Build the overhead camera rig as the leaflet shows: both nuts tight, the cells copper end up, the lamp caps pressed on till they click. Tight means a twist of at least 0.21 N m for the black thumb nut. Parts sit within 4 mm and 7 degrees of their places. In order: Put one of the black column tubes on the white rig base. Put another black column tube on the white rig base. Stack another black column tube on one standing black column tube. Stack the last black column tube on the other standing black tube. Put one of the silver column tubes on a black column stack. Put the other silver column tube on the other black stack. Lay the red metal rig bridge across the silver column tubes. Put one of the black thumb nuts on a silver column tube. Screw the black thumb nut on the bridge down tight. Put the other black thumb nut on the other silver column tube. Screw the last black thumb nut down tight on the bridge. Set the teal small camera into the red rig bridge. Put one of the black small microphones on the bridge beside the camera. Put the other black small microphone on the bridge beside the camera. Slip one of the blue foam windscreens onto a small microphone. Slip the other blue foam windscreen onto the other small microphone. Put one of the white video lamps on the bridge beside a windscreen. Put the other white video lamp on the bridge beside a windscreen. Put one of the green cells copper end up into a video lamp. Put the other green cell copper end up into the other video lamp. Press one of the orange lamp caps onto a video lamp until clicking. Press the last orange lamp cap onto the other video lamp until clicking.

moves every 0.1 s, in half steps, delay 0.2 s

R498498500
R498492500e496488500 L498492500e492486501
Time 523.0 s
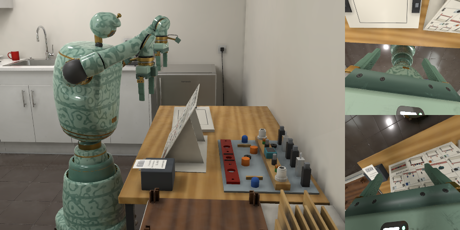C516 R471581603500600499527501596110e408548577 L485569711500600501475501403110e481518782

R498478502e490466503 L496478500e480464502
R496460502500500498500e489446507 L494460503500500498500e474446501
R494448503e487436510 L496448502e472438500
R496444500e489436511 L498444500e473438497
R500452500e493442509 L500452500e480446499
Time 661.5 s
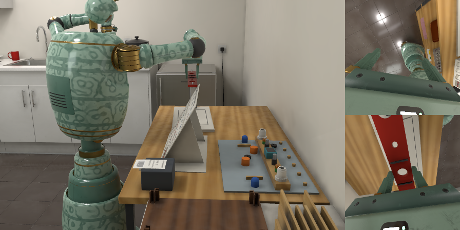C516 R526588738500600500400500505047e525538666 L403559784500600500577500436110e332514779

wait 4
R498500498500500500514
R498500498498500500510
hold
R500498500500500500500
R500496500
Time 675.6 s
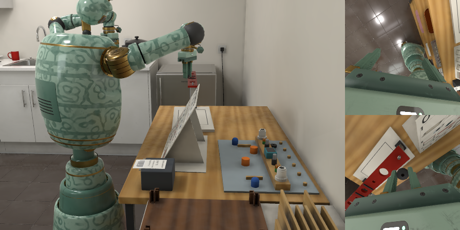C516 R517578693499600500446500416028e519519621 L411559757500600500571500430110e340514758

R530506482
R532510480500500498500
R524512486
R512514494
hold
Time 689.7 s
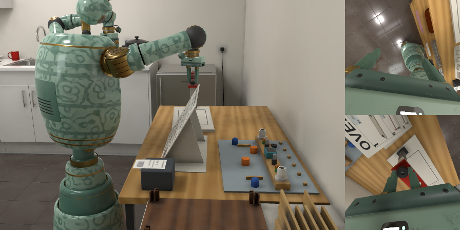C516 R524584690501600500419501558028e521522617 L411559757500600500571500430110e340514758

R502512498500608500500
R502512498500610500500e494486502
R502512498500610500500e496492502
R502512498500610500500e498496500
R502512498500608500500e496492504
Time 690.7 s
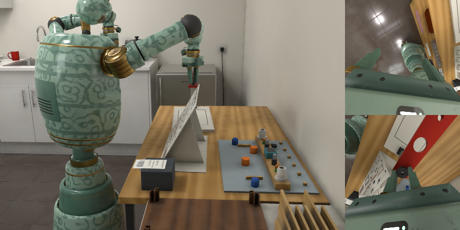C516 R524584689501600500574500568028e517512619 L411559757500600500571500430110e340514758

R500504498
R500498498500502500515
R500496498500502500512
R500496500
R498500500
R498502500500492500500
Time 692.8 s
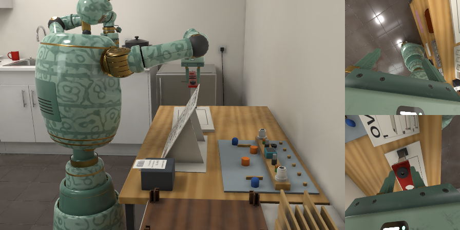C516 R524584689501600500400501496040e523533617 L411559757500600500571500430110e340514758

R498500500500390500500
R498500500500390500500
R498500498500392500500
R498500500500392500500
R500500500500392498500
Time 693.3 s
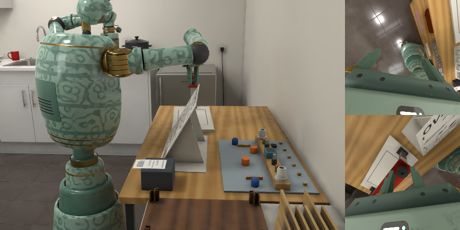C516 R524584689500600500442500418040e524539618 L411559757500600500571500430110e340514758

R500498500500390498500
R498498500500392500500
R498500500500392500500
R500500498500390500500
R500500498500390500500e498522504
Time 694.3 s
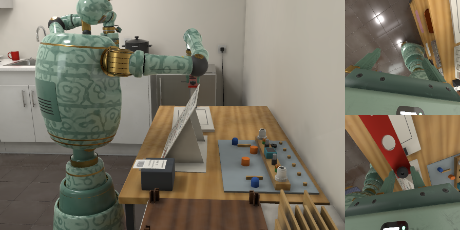C516 R524585689501600500600499493040e523551621 L411559757500600500571500430110e340514758

R498500500500496500500
R500498500
hold
R500500498500502500460
hold
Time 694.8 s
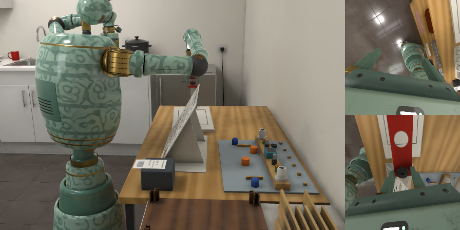C516 R524584689501600500599499512040e523551621 L411559757500600500571500430110e340514758

hold
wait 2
R500504500
R500510500
hold
R500510500500506500500
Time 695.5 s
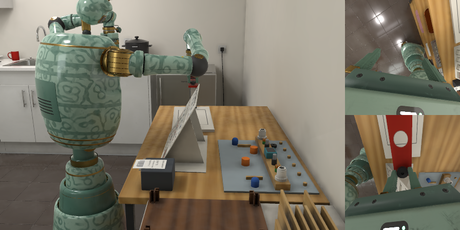C516 R524585689501600500599499512028e523551621 L411559757500600500571500430110e340514758

R500512500500544500500
R500512500500586500500
R500512498500606500500
R500512498500610500500
R500512498500612502500
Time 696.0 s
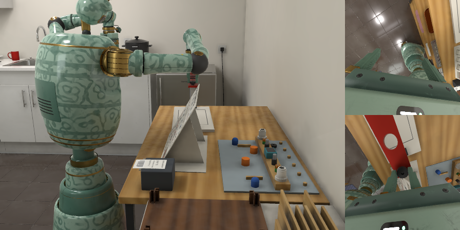C516 R524585689501600500596499471028e524549620 L411559757500600500571500430110e340514758

R500512498500612502500
R500512498500612502500
R500512500500610500500
R500512500500610500500
R500512498500612502500
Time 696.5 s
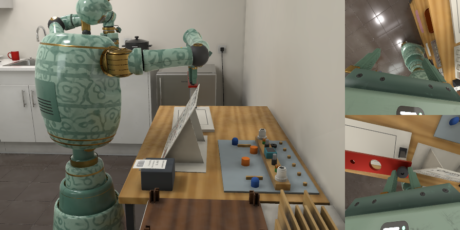C516 R524585689501600500526500403028e524540618 L411559757500600500571500430110e340514758

R502512498500612502500
R500512498500612502500
R500512498500610500500
R500512498500610500500
R502512498500610500500
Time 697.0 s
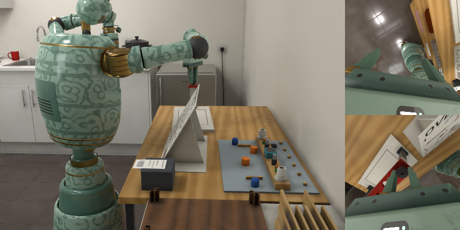C516 R524585689501600500424501435028e523531617 L411559757500600500571500430110e340514758

R502512498500612500500
R502512498500612500500
R502512498500612500500
R502512498500610500500
R502512498500612500500
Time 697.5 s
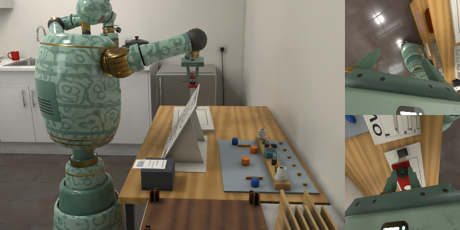C516 R524585689501600500402501520028e522525617 L411559757500600500571500430110e340514758

R502512498500612500500
R502512498500610500500
R502512498500610500500
R502512498500610500500e494488506
R502512498500612500500e500502504
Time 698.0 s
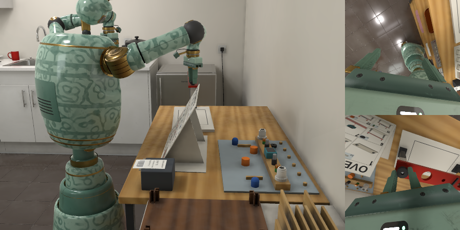C516 R524585690501600500465500594028e519517618 L411559757500600500571500430110e340514758

R502512498500612500500e498496500
R502512498500610500500e492484506
R502512498500602500500
R502512498500566500500
R502512498500526500500
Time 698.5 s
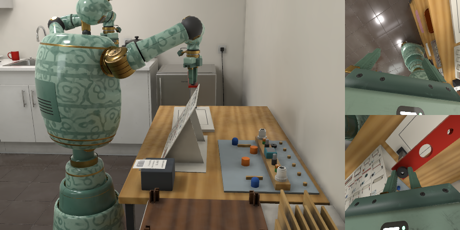C516 R524585690501600500567499574028e517512619 L411558757500600500571500430110e340514758

hold
hold
R500506498
R500500498498500500515
R502498498498500500511
hold
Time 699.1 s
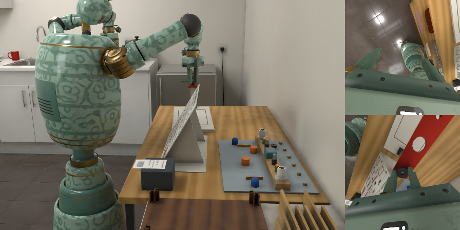C516 R524585689501600500575499566028e516511620 L411559757500600500571500430110e340514758

hold
hold
R498502500
R498504500502492500500
R498502500500454500500
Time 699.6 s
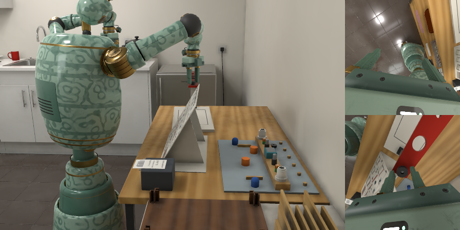C516 R524585689501600499575500566039e516511620 L411559757500600500571500430110e340514758

R500500498500414500500
R500500498500394500500
R500500498500390500500
R500500500500392500500
R500500500500392500500
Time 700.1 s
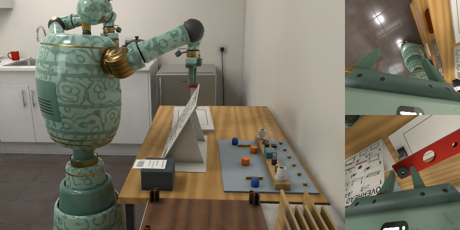C516 R524585689501600500511500599039e519518618 L411559757500600500571500430110e340514758

R498500500500390500500
R498500500500390500500
R500500500500390500500
R500500500500392500500
R498500500500392500500
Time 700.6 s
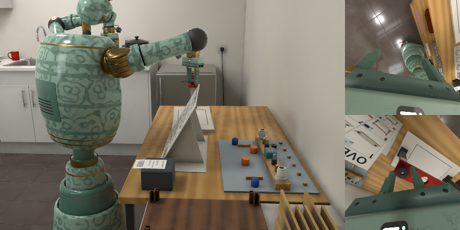C516 R524585689501600500429500570039e522525617 L411559757500600500571500430110e340514758

R498500498500390498500
R500500498500390498500
R500500500498392500500
R498500500498392500500
R498500500500390500500
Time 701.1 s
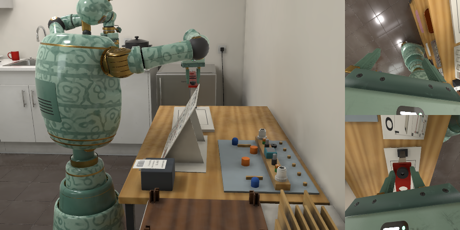C516 R524585689501600500406500467039e524534617 L411559757500600500571500430110e340514758

R500498500500390500500
R500498500500392500500
R498500500500390500500
R498500500500390500500
R500500500500390500500
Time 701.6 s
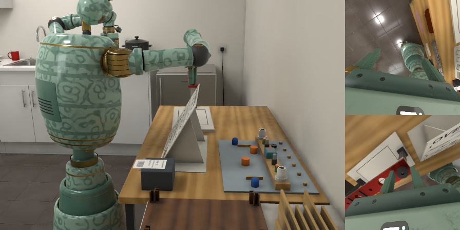C516 R524585689500600500468500405039e524540618 L411559757500600500571500430110e340514758

R500500498500390500500
R498500498500390498500
R498500500502392498500
R500500500500392500500
R500500500500392500500e498514504
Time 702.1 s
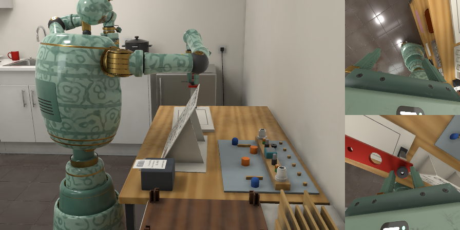C516 R524585689501600500564499424039e524548620 L411559757500600500571500430110e340514758

R500498500500390500500e500500500
R500498498500398500500
R500498498500436500500e500502500
R498500500500476500500
hold
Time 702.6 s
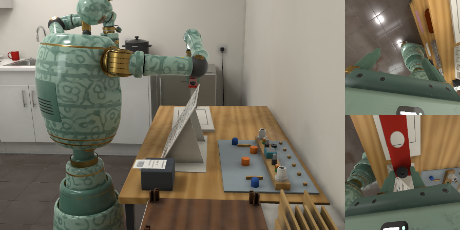C516 R524585689500600500599500511039e523552621 L411559757500600500571500430110e340514758

hold
R498500500500502500460
hold
R500500498500500500500
hold
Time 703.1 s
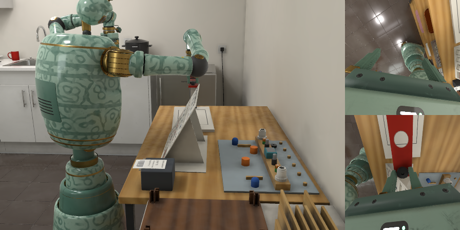C516 R524585689501600500599499512029e523552621 L411559757500600500571500430110e340514758

hold
R500506500
R500510500
hold
R500512498500508500500
R500512498500544500500
R500512498500586500500
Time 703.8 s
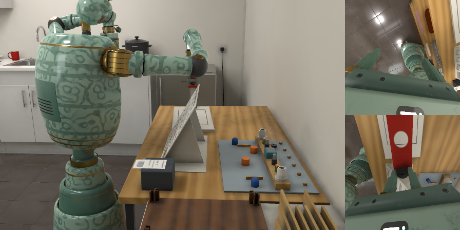C516 R524585689501600500599499512028e523552621 L411559757500600500571500430110e340514758

R500512500500606502500
R500512500500612502500
R500512498500612502500
R500512498500610502500
R500512498500610502500
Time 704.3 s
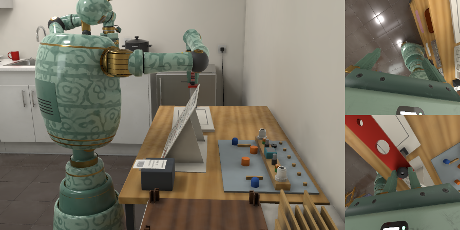C516 R524585689501600500583499444028e524546619 L411559757500600500571500430110e340514758

R500512498500612502500
R500512500500612502500
R500512500500612502500
R500512500500612502500
R500512498500612500500
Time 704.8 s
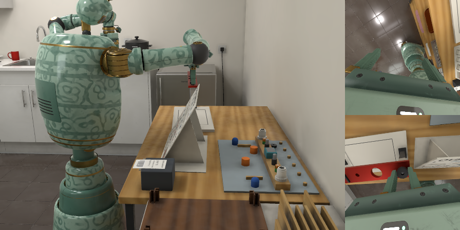C516 R524585689501600500496500400028e524538618 L411559757500600500571500430110e340514758

R500512498500612500500
R500512498500610500500
R500512500500610502500
R500512500500610502500
R502512498500612500500
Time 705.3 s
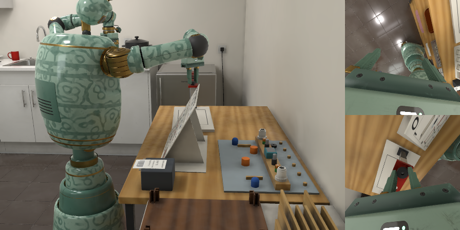C516 R524585689501600500413501451028e523530617 L411559757500600500571500430110e340514758

R500512498500612500500
R500512498500612500500
R502514498500612500500
R502514498500610500500
R502514498500612500500
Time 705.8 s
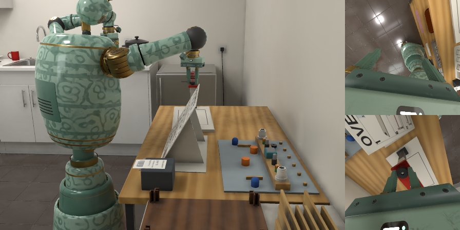C516 R524585689501600500418501557028e521521618 L411559757500600500571500430110e340514758

R502514498500612500500
R502514498500610500500e494486504
R502514498500612500500e496492504
R502514498500612500500
R502514498500612500500
